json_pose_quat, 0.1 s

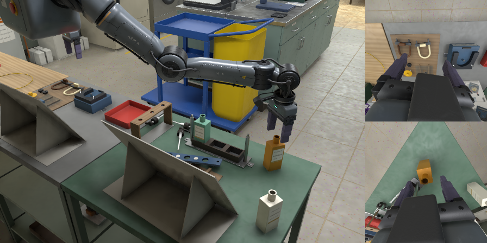R 452 -706 156, 0 0 -100, -41 -91 0, 72. L 264 381 208, 0 0 -100, 0 -100 0, 94. Base. Camera -417 -1161 782, 58 62 -53, 73 -69 -1
{"right": {"position": [0.452, -0.706, 0.156], "rotation": [0.000, -0.978, 0.208, 0.002], "gripper": 0.072}, "left": {"position": [0.264, 0.381, 0.208], "rotation": [0.000, 1.000, 0.000, 0.000], "gripper": 0.094}, "base": [0.000, 0.000, 0.000]}

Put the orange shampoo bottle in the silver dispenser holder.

{"right": {"position": [0.454, -0.705, 0.140], "rotation": [0.000, -0.980, 0.200, 0.002]}}
